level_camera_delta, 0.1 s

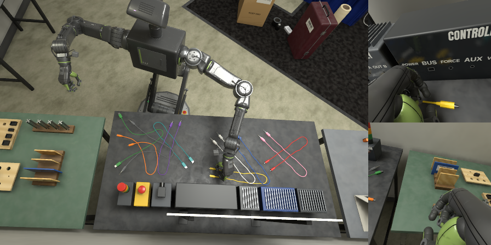R -535 1027 642, 35 93 -15, -36 -1 -93, 4, tips 17 33 106, 18 61 108, 6 44 74, -10 40 66, -21 39 59. L 263 1220 209, -36 92 -14, -36 0 93, 5, tips 18 -33 107, 18 -61 108, 6 -44 75, -10 -40 66, -21 -39 60. Base. Camera 1258, 5 92 40, 100 -6 0

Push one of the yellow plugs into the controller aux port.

R500500500t500500500i500500500m500500500r500500500l500500500 L505503503499521499501t499500500i500500500m500500500r500500500l500500500 B500500500
